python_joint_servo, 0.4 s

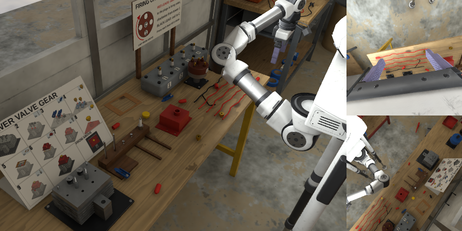R joints 5 107 61 104 64 112 61, 446 -362 321, 0 0 -100, 0 100 0, 110. Torso joints 643. Base. Camera 226 884 957, 38 -67 -64, -85 -53 5
arm.servo_j([0.081, 1.870, 1.068, 1.823, 1.124, 1.953, 1.073])
arm.gripper.move(0.110)
torso.move(0.643)
base.move(0.000, 0.000, 0.000)

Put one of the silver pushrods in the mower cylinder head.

arm.servo_j([0.080, 1.870, 1.066, 1.824, 1.124, 1.952, 1.072])
base.move(0.070, 0.072, 0.112)
